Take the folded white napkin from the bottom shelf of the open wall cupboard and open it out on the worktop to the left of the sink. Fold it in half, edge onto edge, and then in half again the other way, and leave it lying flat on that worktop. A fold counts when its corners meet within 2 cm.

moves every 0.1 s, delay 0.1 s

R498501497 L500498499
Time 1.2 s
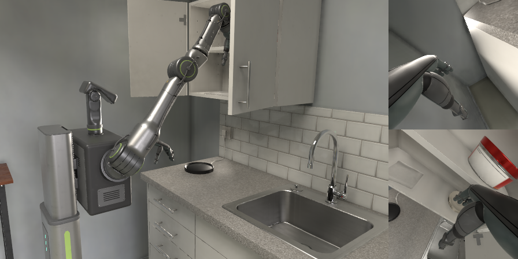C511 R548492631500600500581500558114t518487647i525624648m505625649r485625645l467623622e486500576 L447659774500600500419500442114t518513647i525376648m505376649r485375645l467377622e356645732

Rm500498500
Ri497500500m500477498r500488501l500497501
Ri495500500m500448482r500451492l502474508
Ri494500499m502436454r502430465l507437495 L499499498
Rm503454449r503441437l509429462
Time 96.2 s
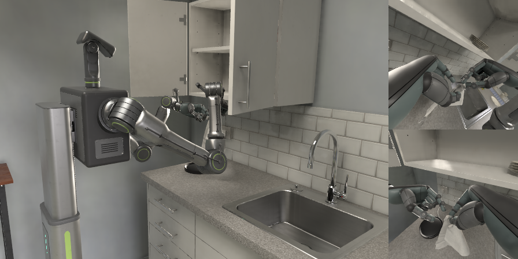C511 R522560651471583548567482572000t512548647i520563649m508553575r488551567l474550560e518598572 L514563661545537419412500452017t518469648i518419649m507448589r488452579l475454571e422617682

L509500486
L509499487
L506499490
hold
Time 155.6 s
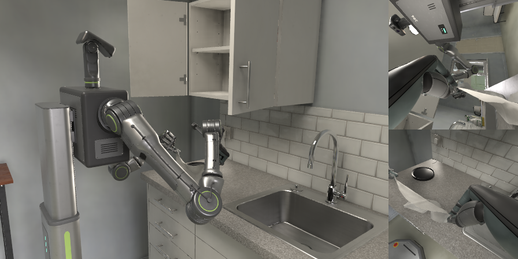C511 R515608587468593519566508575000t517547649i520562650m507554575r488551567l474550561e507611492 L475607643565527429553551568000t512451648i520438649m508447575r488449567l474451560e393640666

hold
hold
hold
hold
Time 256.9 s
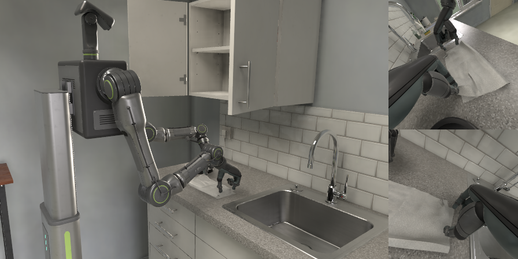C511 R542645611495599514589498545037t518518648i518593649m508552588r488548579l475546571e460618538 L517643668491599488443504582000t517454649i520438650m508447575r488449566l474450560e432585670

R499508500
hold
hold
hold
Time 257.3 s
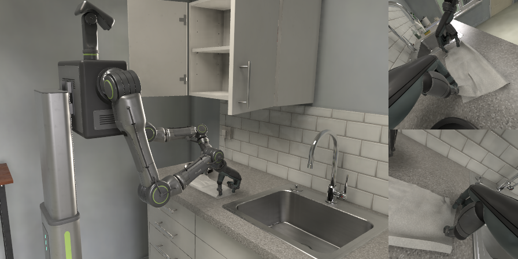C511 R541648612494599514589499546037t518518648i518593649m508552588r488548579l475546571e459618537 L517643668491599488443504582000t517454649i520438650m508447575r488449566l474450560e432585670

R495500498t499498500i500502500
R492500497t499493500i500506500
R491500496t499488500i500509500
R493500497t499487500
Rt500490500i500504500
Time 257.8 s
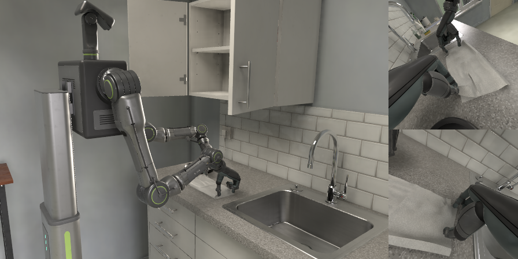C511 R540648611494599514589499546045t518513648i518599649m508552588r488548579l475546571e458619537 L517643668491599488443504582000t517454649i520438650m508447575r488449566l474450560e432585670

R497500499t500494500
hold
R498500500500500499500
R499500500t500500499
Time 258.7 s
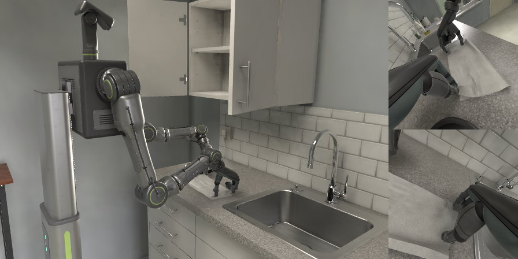C511 R539649610494599513589499546056t518504648i518603649m508552588r488548579l475546571e457619537 L517643668491599488443504582000t517454649i520438650m508447575r488449566l474450560e432585670

R498483501502496499500t500511500i500490500
R496477502505489500500t500511500i500490500
R493475502507483500500t500511500i500489500
R492474503509479500500t500511500i500489500
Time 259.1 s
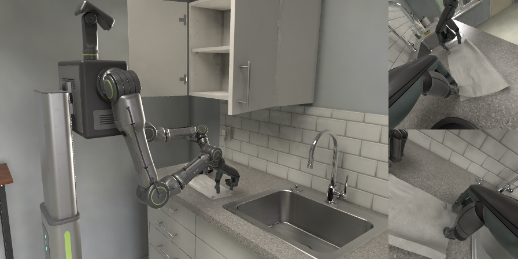C511 R539644611494599516586497551037t518517648i518591649m508552588r488548579l475546571e458619535 L517643668491599488443504582000t517454649i520438650m508447575r488449566l474450560e432585670

R491476505510478500500t500510500i500495500
R488480508511477501500t500509500i500495500
R484485512511477501500t500499500
R480491516511477501500t501502500i501491499m500500498r500500498l500500498 L498499500
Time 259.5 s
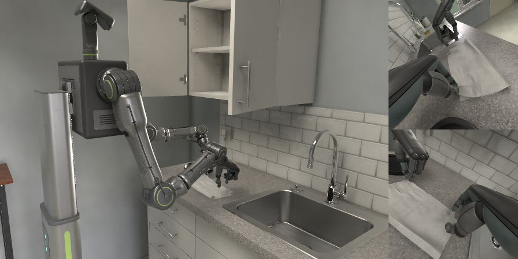C511 R536637613490597523573492568023t518528648i518584649m508552588r488548579l475546571e465617528 L517643668491599488443504582000t517454649i520438650m508447575r488449566l474450560e432585670

R478495519511477501500t500500501i500498500m500500501r501500500l501500500
R476498521511477501500t500504500i500499500m500500501r500500501l500500501
R475500521511477501500t500501500i500501500r500500501
R475500521511477501500t500505499i500495499m500500499r500500499l500500499
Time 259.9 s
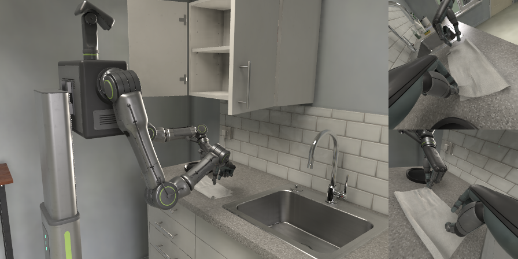C511 R528635619482593531551482584019t518529648i518579649m508552588r488548579l475546571e468616526 L517643668491599488443504582000t517454649i520438650m508447575r488449566l474450560e432585670

R475500522511477501500t500501500i499500500m499500500r500500499l501500500
R475500522511477501500t500502500i500499500
R475500523511477501500i500503500m500500501r500500501l500500501
R475500522511477501500i500502500
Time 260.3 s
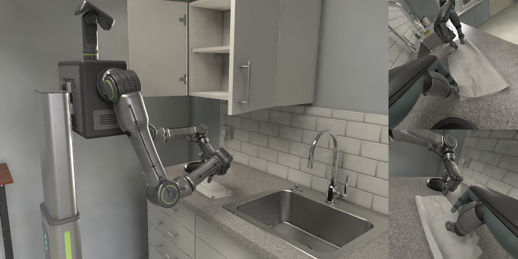C511 R520635627473589535528472592016t518532648i518578649m507552588r488548578l475546571e469616529 L517643668491599488443504582000t517454649i520438650m508447575r488449566l474450560e432585670

R475500522511477501500
R475499523511477500500
R475499523511477500500
R475499523511477500500
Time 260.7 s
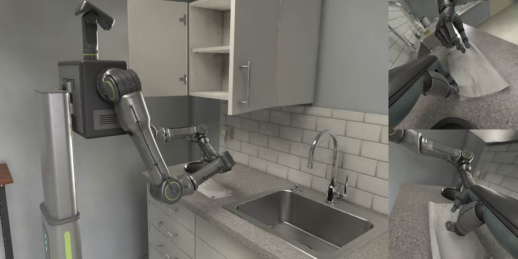C511 R512636634463585538504461592016t518532648i518579649m508552589r488548579l474546571e471615535 L517643668491599488443504582000t517454649i520438650m508447575r488449566l474450560e432585670

R479500518509481501500
R486499512505487501500
hold
hold
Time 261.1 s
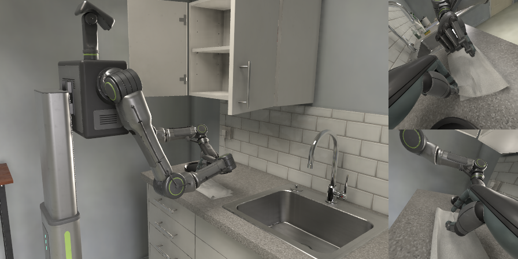C511 R506636640455581537486453587016t518532648i518579649m508552589r488548579l474546571e474613544 L517643668491599488443504582000t517454649i520438650m508447575r488449566l474450560e432585670

R499499500500500500500
hold
R499499500
Rt517506500i499513501m500501503r500500501
Rt546527491i501545497m498514538r499500520l500500505
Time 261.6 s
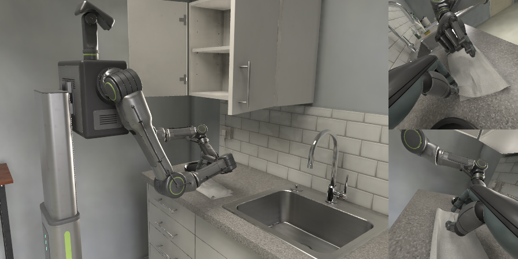C511 R506636640455581537485453587016t519532648i518580649m508552589r488548579l474546571e474613545 L517643668491599488443504582000t517454649i520438650m508447575r488449566l474450560e432585670

Rt558550473i507572481m495566561r495532557l496510535
Rt542566455i512571468m495618533r491594554l484551552
Rt502568448i511545471m500613491r492616517l476591527
Rt485545464i507519483r496589480l481585495
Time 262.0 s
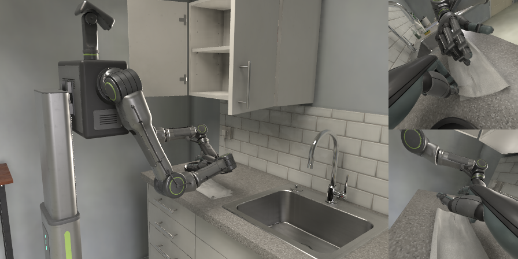C511 R506636640454581537485453587043t584591614i527659627m502644647r481609644l463574621e474613544 L517643668491599488443504582000t517454649i520438650m508447575r488449566l474450560e432585670

Rt489518486i503504496m503513490r500528486l494538487
Rt501497502i497487513m500490509r500503497l500507495
Rt499482512i489453531m499442525r501475514l500496503
Rt485467516i489415533m500393500r504417512l508457512
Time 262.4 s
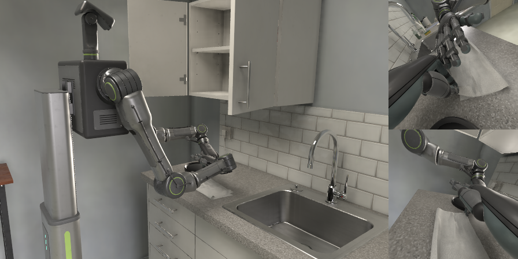C511 R506636639455581537486453587030t574618592i529661626m505670633r480662626l453634612e474613544 L517643668491599488443505582000t517454649i520438650m508447575r488449566l474450560e432585671

Rt468454509i494407516m502396460r508391471l516420491
Rt456453494i500438501m503437444r507417441l518424460
Rt462453492i501474497m502481464r504469446l505458453
Rt464454491m501496488l505490471
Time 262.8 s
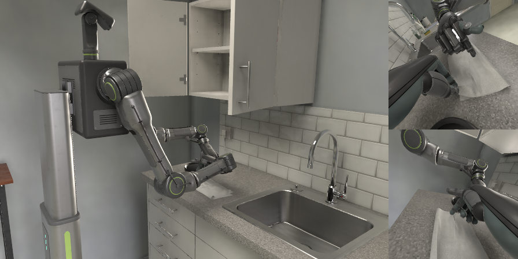C511 R506636640455581537486453587000t564602608i519570651m507553599r488548592l467548592e474613544 L517643668491599488443505582000t517454649i520438650m508447575r488449566l474450560e432585670

Rt465454490r500500493l504499492
R498500501500501499500t464454490i501493498m500499497l502500494 L498499500
R494506504501506497500 L497502499
R490513507502511494500i501495499m500500496 L495505499
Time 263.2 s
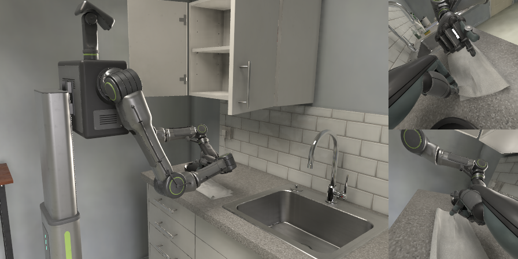C511 R506636640455581537486453587000t544606611i519563650m507551592r488548579l473545573e474613544 L517643668491599488443504582000t517454649i520438650m508447575r488449566l474450560e432585670

R487519510503516492500t483461494i501496499 L494508499
R486520511504517491500t489483497i500502501 L493508499
R487519511503516492500i499503501 L494508499
R489518510503513493500t489486499 L496507499
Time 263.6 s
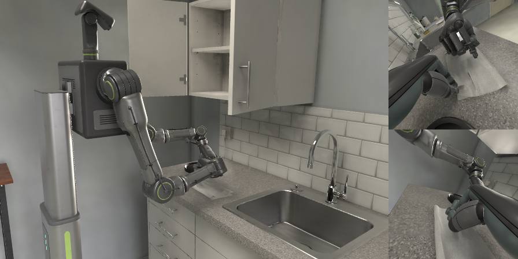C511 R503642643469583546496451587000t537567598i522547644m507552589r488548578l474546571e463617543 L515646668491599488443504582000t517454649i520438650m508447575r488449566l474450560e431586670

R491515509 L498507499
R493513507i498509504 L498506500
R495509504500502499500
Rt489487498i498508504
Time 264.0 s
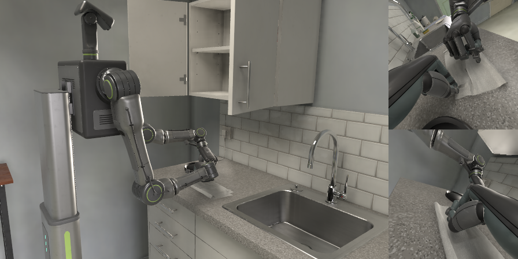C511 R501647646477584550502449586000t537566598i523544643m507552589r488548578l474546571e452619544 L515648668491599488443505582000t517454649i520438650m508447575r488449566l474450560e430587670

Rt489487499i498508503 L498502499
hold
Rt489488498i498509504
Rt489488499i498510505
hold
Ri498509504
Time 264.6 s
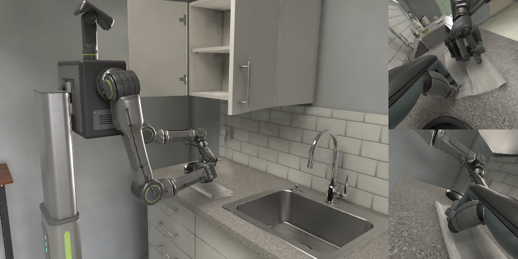C511 R500648647477584550502449586000t537565598i523543643m507552589r488548578l474546571e451619545 L515648668491599489443504582000t517454649i520438650m508447575r488449566l474450560e430587670

R501499501
hold
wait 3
Ri500502501
hold
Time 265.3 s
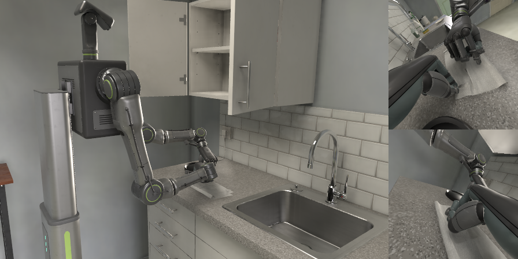C511 R501648647477584550502449586000t537565598i523544643m507552589r488548578l474546571e452619545 L515648668491599489443504582000t517454649i520438650m508447575r488449566l474450560e430587670

hold
Ri500502501
Ri500502501
Ri500502501
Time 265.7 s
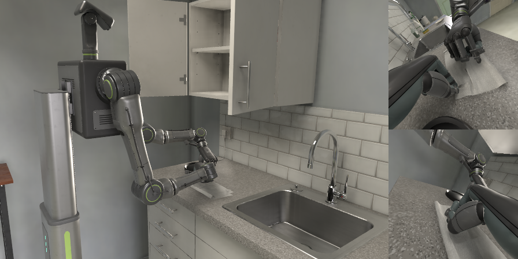C511 R501648647477584550502449586000t537562597i523538640m507552589r488548578l474546571e452619545 L515648668491599489443504582000t517454649i520438650m508447575r488449566l474450560e430587670

Ri500502501
Ri500502501
Ri500502501
Ri500502501
Ri500502501
hold
Ri501502501
hold
Rt502504502i501502501
Ri501502501
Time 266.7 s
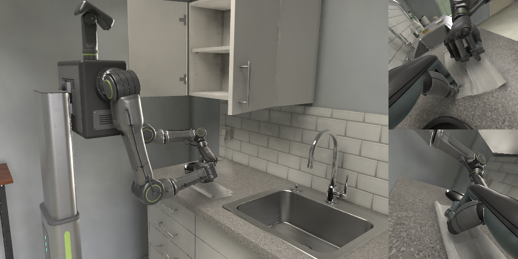C511 R501648647477584550502449586000t537562597i522531635m507552589r488548578l474546571e452619545 L515648668491599489443504582000t517454649i520438650m508447575r488449566l474450560e430587670

Rt502504502
Rt504495506i500502501
Rt504495506i500502501
Rt504495506i500502501
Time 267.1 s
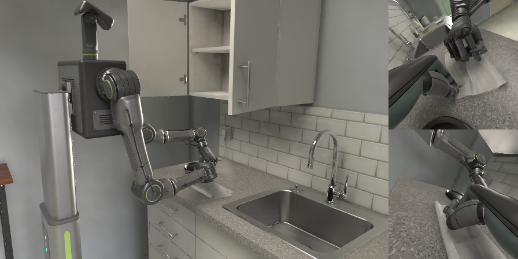C511 R501648647477584550502449586000t543565600i523533635m507552589r488548578l474546571e452619545 L515648668491599489443504582000t517454649i520438650m508447575r488449566l474450560e430587670

Rt504495506i500502501
Rt504494506i500502501
Rt504494506i500502501
Rt505494505i500502501
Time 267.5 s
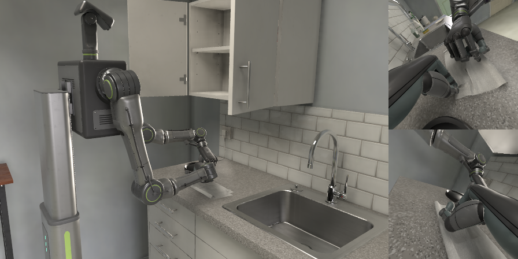C511 R501648647477584550502449586000t548558608i523536637m507552589r488548578l474546571e452619545 L515648668491599489443504582000t517454649i520438650m508447575r488449566l474450560e430587670

Rt505493505i500502501
Rt505493505i500502501
Rt505493505i500502501
Rt505492504i500502501
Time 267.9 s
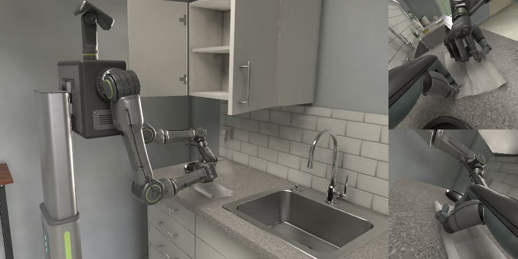C511 R501648647477584550502449586000t553551614i523538638m507552589r488548578l474546571e452619545 L515648668491599489443504582000t517454649i520438650m508447575r488449566l474450560e430587670

Rt505492504i500502501
Rt505492503i500502501
Rt505494503i500502501
Rt504495503i500502501
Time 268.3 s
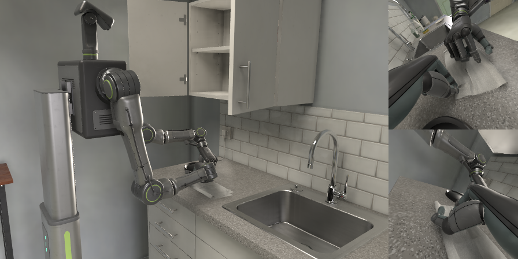C511 R501648647477584550502449586000t560541620i523540639m507552589r488548578l474546571e452619545 L515648668491599489443504582000t517454649i520438650m508447575r488449566l474450560e430587670

Rt504496502i500502501
Rt511491503i501505502
R499498500t510491503
R500496500t509491504i502505502
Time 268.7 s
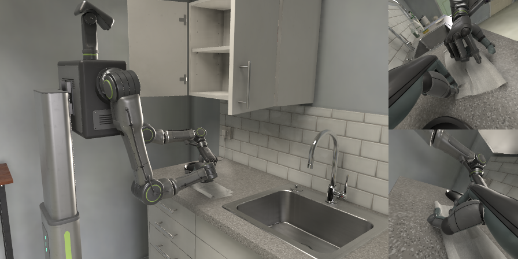C511 R501648647477584550502449586000t569533623i524544641m507552589r488548578l474546571e452619545 L515648668491599489443504582000t517454649i520438650m508447575r488449566l474450560e430587670

R500495500t508492503i501505501
R501494501t508492503i501505501
R500494501t507491502i501505501
R500494501t507490501i500505501
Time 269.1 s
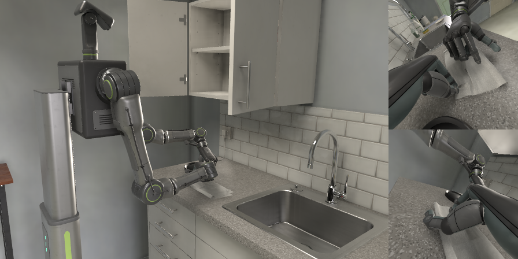C511 R501646647477584550502449586012t580522628i525551642m507552589r488548578l474546571e452619545 L515648668491599489443504582000t517454649i520438650m508447575r488449566l474450560e430587670

R500496500t506491501i500506502
Rt505494500i500507502
Rt504496500i500507502
Rt504497499i499507502
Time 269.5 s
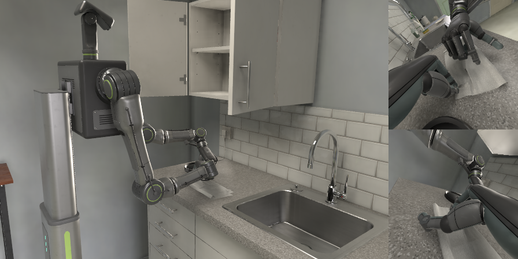C511 R501645647477584550502449586026t587511629i525558645m507552589r488548578l474546571e452619545 L515648668491599489443504582000t517454649i520438650m508447575r488449566l474450560e430587670

Rt504497499i499508502
Rt503498499i499508502
Rt504498499i500510502
R500499501t504498499i501510502
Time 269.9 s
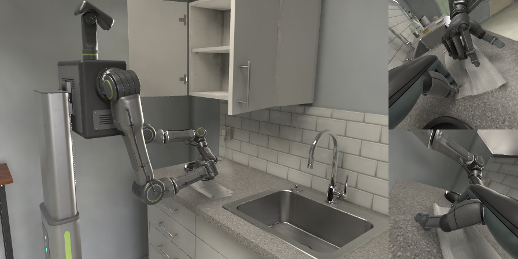C511 R501645647477584550502449586035t592508627i524568647m507552589r488548578l474546571e452619545 L515648668491599489443504582000t517454649i520438650m508447575r488449566l474450560e430587670

Rt504498499i501510502
Rt503499498
Rt505493496
Rt504493496
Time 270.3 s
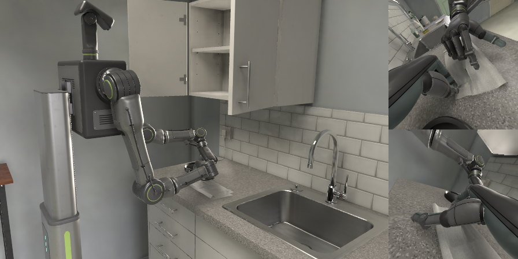C511 R502645648477584550502449586043t597505626i525579649m507552589r488548578l474546571e453619545 L515648668491599489443504582000t517454649i520438650m508447575r488449566l474450560e430587670

Rt504497497
Rt505499496
Rt504489494
Rt505498497
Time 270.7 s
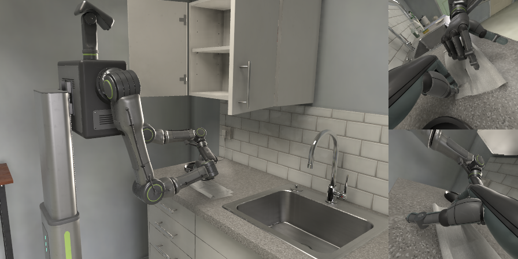C511 R502645648477584550502449586049t603499621i525580649m507552589r488548578l474546571e453619545 L515648668491599489443504582000t517454649i520438650m508447575r488449566l474450560e430587670

Rt504504497
Rt501518502
Rt496529507
Rt495525508
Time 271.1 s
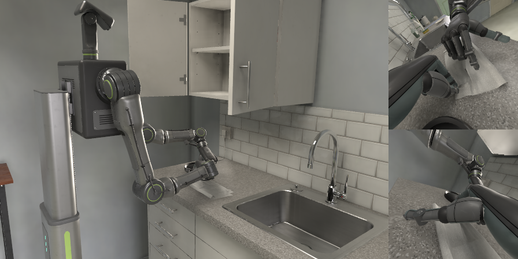C511 R502645648477584550502449586042t607506619i525580649m507552589r488548578l474546571e453619545 L515648668491599489443504582000t517454649i520438650m508447575r488449566l474450560e430587670

Rt493528506
Rt491530502
Rt489531500
Rt493519500
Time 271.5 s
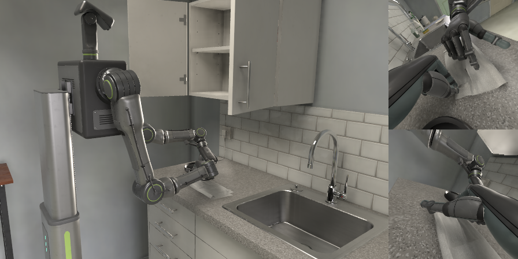C511 R502645648477584550502449586005t598543626i525580649m507552589r488548578l474546571e453619545 L515648668491599489443504582000t517454649i520438650m508447575r488449566l474450560e430587670

Rt495512499
Rt496509498
Rt496509498
Rt496508498
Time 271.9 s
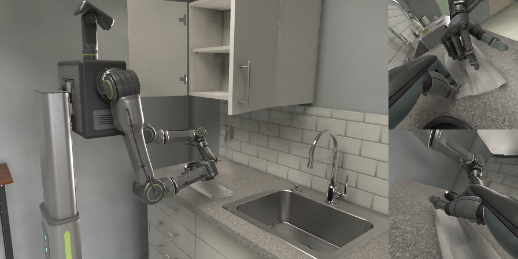C511 R502645648477584550502449586000t591560625i525580649m507552589r488548578l474546571e453619545 L515648668491599489443504582000t517454649i520438650m508447575r488449566l474450560e430587670

Rt496507498
R499502500t496506498
R498508501t496505498
R497514501t496504498
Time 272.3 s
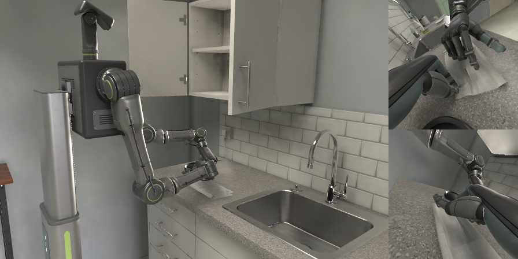C511 R502646648477584550502449586000t585570622i525580649m507552589r488548578l474546571e453619545 L515648668491599489443504582000t517454649i520438650m508447575r488449566l474450560e430587670

R497516501t498503498
R497514501t500501499
R498511500t500501499
R498508500t499501499
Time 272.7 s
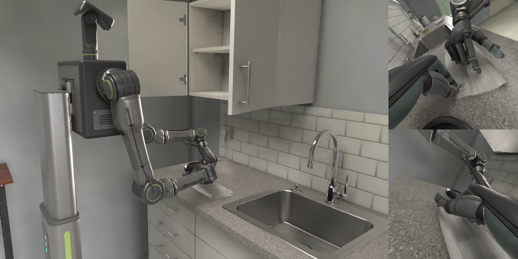C511 R501651648477584550502449586000t583573620i525580649m507552589r488548578l474546571e452619546 L515648668491599489443504582000t517454649i520438650m508447575r488449566l474450560e430587670

hold
Rt498502499
Rt498503499
Rt498503499
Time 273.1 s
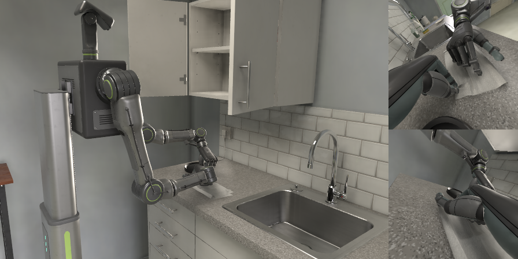C511 R501652648477584550502449586000t581575619i525580649m507552589r488548578l474546571e452619546 L515648668491599489443504582000t517454649i520438650m508447575r488449566l474450560e430587670

R500499500t498503498
hold
R500500500
R499501500t498502499
R497501498t498502499
R494501497t498502499
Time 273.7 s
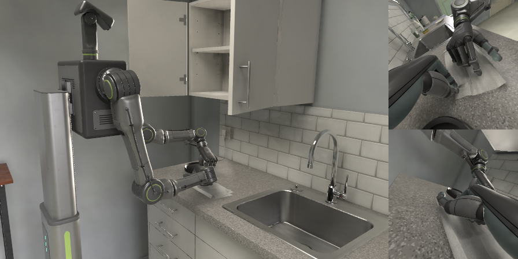C511 R501652648477584550502449586000t578580617i525580649m507552589r488548578l474546571e452619546 L515648668491599489443504582000t517454649i520438650m508447575r488449566l474450560e430587670

R492501496t499501499
R490500495t499501499
R490500495t499501499
R490500495t500499500
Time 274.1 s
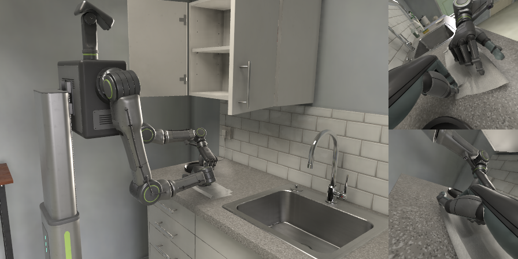C511 R499653647477584550502449586000t576581615i525581650m507552589r488548578l474546571e450619545 L515648668491599489443504582000t517454649i520438650m508447575r488449566l474450560e430587670

R492500496
hold
Rt499499501
hold
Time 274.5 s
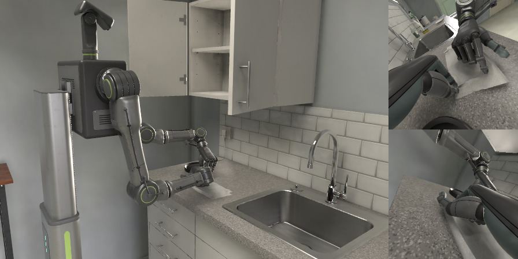C511 R497653646477584550502449586000t576580616i525582650m507552589r488548578l474546571e447620544 L515648668491599489443504582000t517454649i520438650m508447575r488449566l474450560e430587670

hold
Rt499500500 L497501502t501488496i502511496r500500501l500500501
Rt500501499 L495501504t501495497i501504498m500501505r500500503l501502503
Rt500502498 L495501505t501503498i500495499m500502509r500503510l501501505
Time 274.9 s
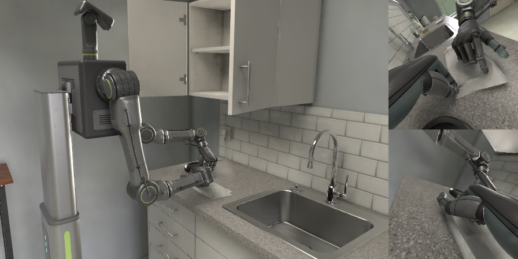C511 R496653646477584550502449586000t575580616i525582650m507552589r488548578l474546571e447620544 L515648668491599489443504582000t517453649i520437650m508447575r488449567l474450561e430587670

Rt500502498 L495501505t501506499i499492500m500501508r500502506l501502505
L496500503t500507500i498491500m500500504l500501504
R499499500t499501499 L497499502t500507501i499494500m500500503r500500502
R499495500 L497495501t499507501i500498500m500500503l500500502
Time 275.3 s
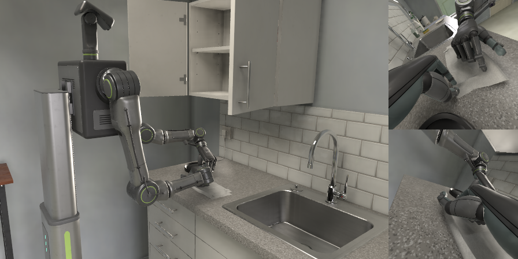C511 R496653646477584550502449586000t575582614i525582650m507552589r488548578l474546571e447620544 L514648669491599488443504582000t519456647i519430649m508448584r488451574l474453566e430587671

R499489498t499500501 L497490500r500500502l500500502
R503482493t499500501 L495484500m500500503r500500502
R507476485 L492479499t500499500r500500502l500500502
R513473475t499499500 L487474498t500497500l501500502
